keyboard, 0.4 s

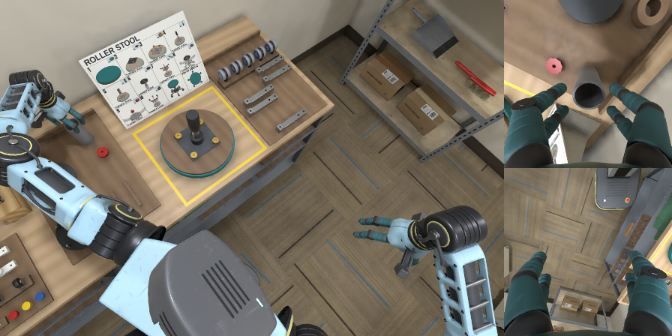R 384 673 72, 0 100 0, -86 0 51, 112, tips 19 -66 131, 19 66 131, -19 66 131, -19 -66 131. L -566 932 503, 0 100 0, -93 0 36, 58, tips 19 37 131, 19 -37 131, -19 -37 131, -19 37 131. Base. Camera 1861, 8 93 35, 100 -9 0

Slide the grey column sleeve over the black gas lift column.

L> f20 w1
